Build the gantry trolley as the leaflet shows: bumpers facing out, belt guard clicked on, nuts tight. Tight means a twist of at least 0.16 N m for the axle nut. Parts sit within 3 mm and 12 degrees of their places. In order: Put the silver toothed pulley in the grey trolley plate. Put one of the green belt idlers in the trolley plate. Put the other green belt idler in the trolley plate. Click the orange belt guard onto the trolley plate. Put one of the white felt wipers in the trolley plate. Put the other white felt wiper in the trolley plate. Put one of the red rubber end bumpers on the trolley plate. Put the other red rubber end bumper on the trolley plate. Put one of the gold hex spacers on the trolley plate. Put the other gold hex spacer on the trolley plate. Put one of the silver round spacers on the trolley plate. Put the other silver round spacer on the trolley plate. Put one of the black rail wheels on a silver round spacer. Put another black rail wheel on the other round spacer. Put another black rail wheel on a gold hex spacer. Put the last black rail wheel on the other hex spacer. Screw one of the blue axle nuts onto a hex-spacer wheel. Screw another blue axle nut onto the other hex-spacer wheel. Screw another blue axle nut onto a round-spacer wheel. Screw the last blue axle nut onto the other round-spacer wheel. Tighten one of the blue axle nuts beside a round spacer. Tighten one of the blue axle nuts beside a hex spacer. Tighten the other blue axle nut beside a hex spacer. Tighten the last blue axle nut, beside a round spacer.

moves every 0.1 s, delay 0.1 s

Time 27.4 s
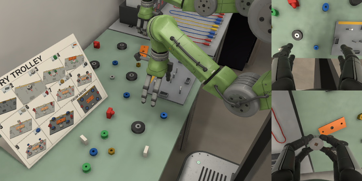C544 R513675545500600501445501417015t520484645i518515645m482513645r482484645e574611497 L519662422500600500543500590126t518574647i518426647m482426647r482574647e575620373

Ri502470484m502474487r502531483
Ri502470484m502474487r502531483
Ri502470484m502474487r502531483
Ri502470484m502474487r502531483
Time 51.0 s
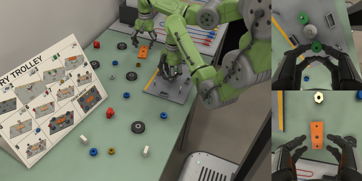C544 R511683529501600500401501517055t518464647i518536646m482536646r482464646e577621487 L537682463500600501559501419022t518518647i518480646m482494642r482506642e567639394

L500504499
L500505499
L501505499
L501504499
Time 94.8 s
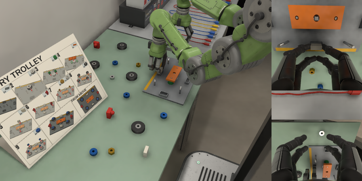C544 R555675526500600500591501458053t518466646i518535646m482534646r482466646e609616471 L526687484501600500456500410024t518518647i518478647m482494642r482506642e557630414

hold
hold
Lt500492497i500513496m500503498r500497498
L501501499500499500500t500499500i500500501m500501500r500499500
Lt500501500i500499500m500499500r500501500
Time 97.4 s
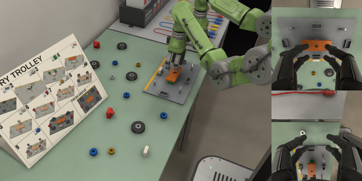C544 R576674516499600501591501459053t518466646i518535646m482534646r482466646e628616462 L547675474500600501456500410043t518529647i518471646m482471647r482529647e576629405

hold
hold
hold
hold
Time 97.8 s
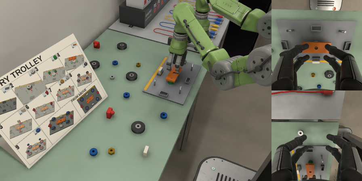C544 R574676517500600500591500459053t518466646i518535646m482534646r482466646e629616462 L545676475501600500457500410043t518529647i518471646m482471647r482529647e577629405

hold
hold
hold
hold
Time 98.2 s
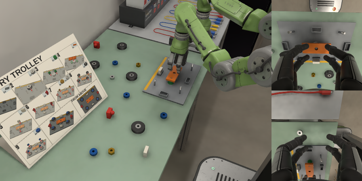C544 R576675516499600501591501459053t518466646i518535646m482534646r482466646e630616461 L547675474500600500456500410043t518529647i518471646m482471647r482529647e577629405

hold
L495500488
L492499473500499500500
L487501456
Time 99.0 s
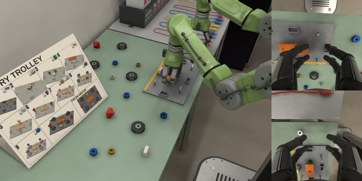C544 R576675516499600500591501459053t518466646i518535646m482534646r482466646e630616461 L537677451501600501459501409043t518529647i518471646m482471647r482529647e578635389

L475504440499497500500
L476503439499497500500
L475503438499497501500
L475504438499497501500
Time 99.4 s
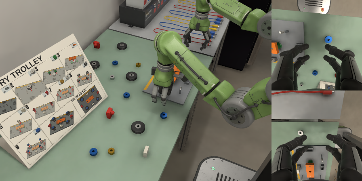C544 R575675516500600500591501459053t518466646i518535646m482534646r482466646e629616461 L526679426501600501463502407043t518529647i518471646m482471647r482529647e581639376

R501499499 L475503440498497500500
L474501440498497500500
L473499440499497500500
L476499443499497501500
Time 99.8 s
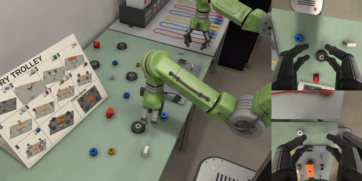C544 R575675516499600500591501459053t518466646i518535646m482534646r482466646e629616461 L513680397501600501468501405043t518529647i518471646m482471647r482529647e581639368

L479499448
L484499460
L490500474499499500500
L496503487
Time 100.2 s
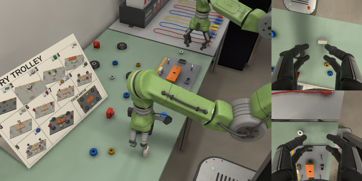C544 R575675516500600501591501459053t518466646i518535646m482534646r482466646e630616461 L505679377501600501470501405043t518529647i518471646m482471647r482529647e578638365

L499505496
L500504500
L501503500
hold
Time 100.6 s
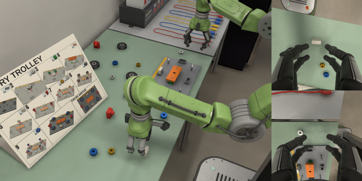C544 R575675516500600501591501459053t518466646i518535646m482534646r482466646e629616461 L504681375501600500471501404043t518529647i518471646m482471647r482529647e578638365

hold
hold
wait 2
L501499501
hold
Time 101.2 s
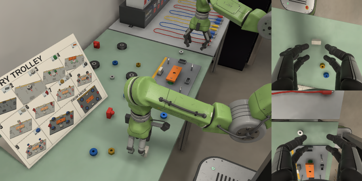C544 R575675516500600501591501459053t518466646i518535646m482534646r482466646e629616461 L504682375501600500471500404043t518529647i518471646m482471647r482529647e578638365

hold
hold
L503502499
L504505499
L504509500500501500500
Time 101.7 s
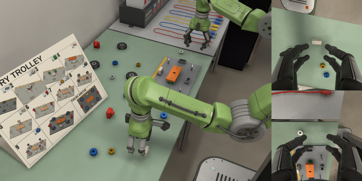C544 R575675516500600501591501459053t518466646i518535646m482534646r482466646e629616461 L505683375501600500471500404043t518529647i518471646m482471647r482529647e579639365

L503511500
L502511500
L501510499t500497500i500502500m500503500r500497500
L501508499t500491500i500508500m500508500r500491500
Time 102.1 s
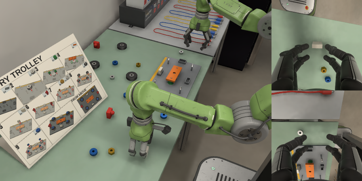C544 R575675516500600501591501459053t518466646i518535646m482534646r482466646e629616461 L506687376501600500470500405043t518529647i518471646m482471647r482529647e580640365

L501506499t500488500i500511500m500512500r500488500
Lt500489500i500511500m500512500r500489500
Lt500498500i500501500m500505500r500494500
Lt500498499i500502499r500498499
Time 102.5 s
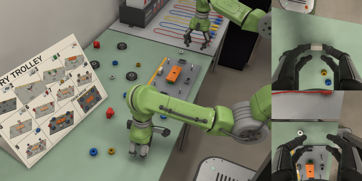C544 R575675516500600501591501459053t518466646i518535646m482534646r482466646e629616461 L505689375501600500470500405026t518520647i518478647m482483647r482517647e580640364

Lt500492496i500511496m500508496r500492496
Lt500485495i500520493m500516493r500484493
Lt500482493i500525490m500520490r500480491
Lm500514493r500486493
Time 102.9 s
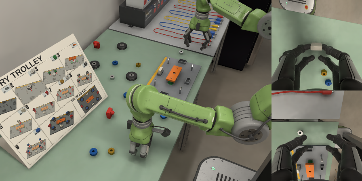C544 R575675516500600501591501459053t518466646i518535646m482534646r482466646e629616461 L506690375501600500470500405025t518519646i518478646m482490644r482509644e580640364

L501497500i500526490m500511495r500489495
L502487502
L504477505500501500500
L509470513500504500500
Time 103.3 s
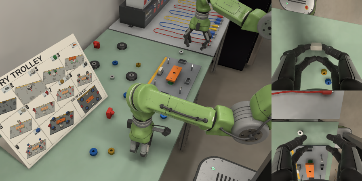C544 R575675516500600501591501459053t518466646i518535646m482534646r482466646e629616461 L506686376501600500470500405024t518518646i518478646m482494642r482505642e580639365

L515469522500510500500
L520475531500520500500
L523484536500529500500
L525493537500538499500
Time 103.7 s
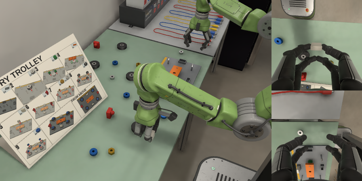C544 R575675516500600501591501459053t518466646i518535646m482534646r482466646e629616461 L513675387500600500450500413024t518518646i518478646m482494642r482505642e584637366

L525499537500545499500
L525500537501548499500
L525500538501549499500
L525500538501549499500
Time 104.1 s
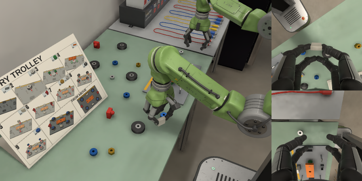C544 R575675516500600501591501459053t518466646i518535646m482534646r482466646e629616461 L523674403500600499407500463024t518518646i518478646m482494642r482505642e587635368

L525500538501549500500
L526500538501549500500
L526499538501548499500
L524498537501548499500
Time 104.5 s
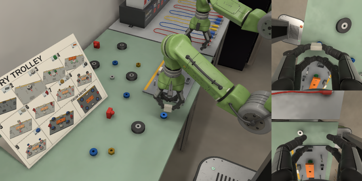C544 R575675516500600501591501459053t518466646i518535646m482534646r482466646e629616461 L535674420500600499407501536024t518518646i518478646m482494642r482505642e588633370

L523498538501549500500
L523499538501549500500
L525500537501548499500
L525500537501548499500
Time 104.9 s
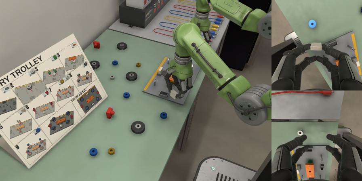C544 R575675516500600501591501459053t518466646i518535646m482534646r482466646e629616461 L545674436500600498455502589024t518518646i518478646m482494642r482505642e587630377

L525499538501548500500
L525500537501544500500
L525502537501537499500
Re500501500 L524507536502527499500e500490522
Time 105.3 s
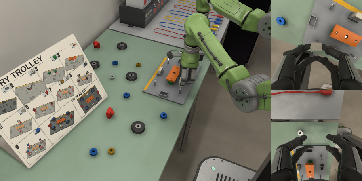C544 R575675516500600501591501459053t518466646i518535646m482534646r482466646e629616461 L556674452499600498521502598024t518518646i518478646m482494642r482505642e586627386

L522511533502517500500
L515511523502508500500
L508510513
L503509505501500500500
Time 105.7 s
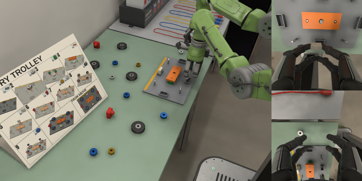C544 R575675516500600500591501459053t518466646i518535646m482534646r482466646e629616461 L564679465500600499543501590024t518518646i518478646m482494642r482505642e587625393

L501508500
L500506498
L500504498
L500502498
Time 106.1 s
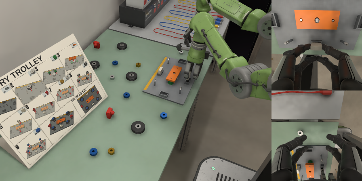C544 R575675516500600500591501459053t518466646i518535646m482534646r482466646e629616461 L564682466500600499543501590024t518518646i518478646m482494642r482505642e587626393

hold
hold
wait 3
L500499498
hold
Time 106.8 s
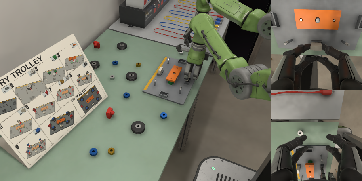C544 R575675516500600500591501459053t518466646i518535646m482534646r482466646e629616461 L564683466500600499543501590024t518518646i518478646m482494642r482505642e587626393

hold
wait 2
L501500500
L502501500
L502502499
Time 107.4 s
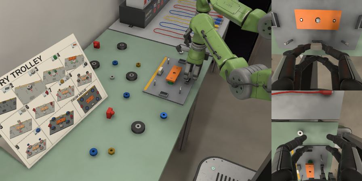C544 R575675516500600500591501459053t518466646i518535646m482534646r482466646e629616461 L564683466500600499543501590024t518518646i518478646m482494642r482505642e587626393

L501503499
L501504498
L501504498
L501504499
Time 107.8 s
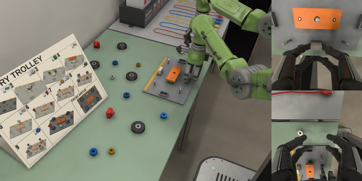C544 R575675516500600500591501459053t518466646i518535646m482534646r482466646e629616461 L565685466500600499543501590024t518518646i518478646m482494642r482505642e587627392

L500504499
L500504499
L500503499
L500503499
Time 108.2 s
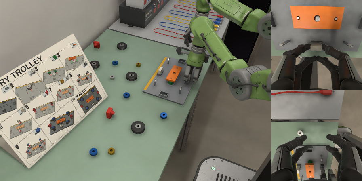C544 R575675516500600500591501459053t518466646i518535646m482534646r482466646e629616461 L565686466500600499543501590024t518518646i518478646m482494642r482505642e587627392

L500503499
hold
hold
hold
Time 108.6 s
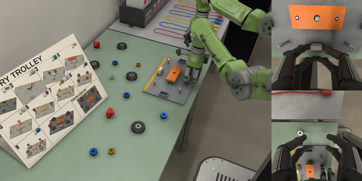C544 R575675516500600500591501459053t518466646i518535646m482534646r482466646e629616461 L564688466500600499543501590024t518518646i518478646m482494642r482505642e587628393

L501499498500499500500t500487495i500519493m500508496r500492496
Lt500496499i500507498m500503499r500497499
Lt500501500i500499500m500499500r500501500
Lt500501500m500499500r500501500
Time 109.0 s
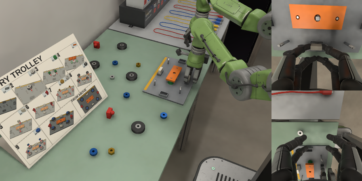C544 R575675516500600500591501459053t518466646i518535646m482534646r482466646e629616461 L565687466500600499542501591026t518519647i518478646m482493642r482506643e587628392

Lt500501500i500498500m500498500r500502500
Lt500502500i500498500m500498500r500502500
Lt500505500i500495500m500492501r500508501
L500498499t500510499i500492500m500484503r500517503
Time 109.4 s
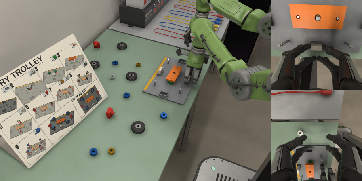C544 R575675516500600500591501459053t518466646i518535646m482534646r482466646e629616461 L565687466500600499542501591031t518522647i518475647m482491643r482508643e587628392

L500487499t500507499i500494500m500483503r500517503
L501475499t500503500i500498500m500487503r500514503
L501471499i500501500
L500475500500501500500m500496501r500504501
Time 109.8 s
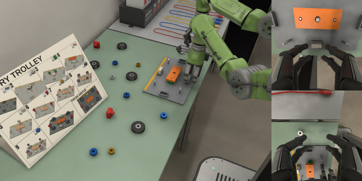C544 R575675516500600500591501459053t518466646i518535646m482534646r482466646e629616461 L565680466500600499542501591044t518529646i518469647m482474646r482526646e587625393

L500485500r500502500
hold
hold
hold
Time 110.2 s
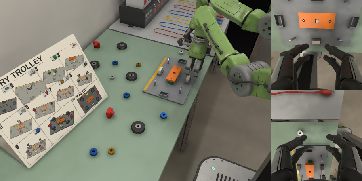C544 R575675516500600500591501459053t518466646i518535646m482534646r482466646e629616461 L565675466500600499543501590043t518529647i518470647m482472647r482529646e587624393

L500499499
B504501500
B512502500
B521503500
B529503500
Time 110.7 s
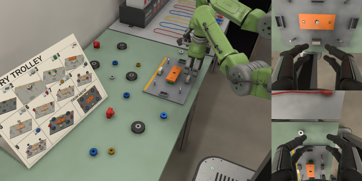C544 R574675517499600501591501459053t518466646i518535646m482534646r482466646e627616462 L563675466499600499543501590043t518529647i518470647m482472647r482529646e585624394

B536504499
B543506499
B548507500
B552507500
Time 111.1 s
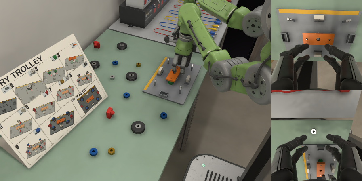C544 R557675523499600500591501459053t518466646i518535646m482534646r482466646e608616469 L546675473499600499543501590043t518529647i518470647m482472647r482529646e565624401

B555507500
B556507500
B556507500
B554507499
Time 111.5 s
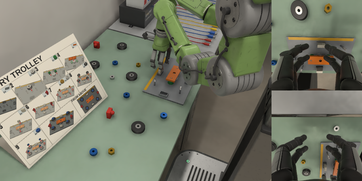C544 R534675530500600500591501459053t518466646i518535646m482534646r482466646e585616477 L523675480500600499543501590043t518529647i518470647m482472647r482529646e542624409

B552507499
B547507500
B542506500
B536505500
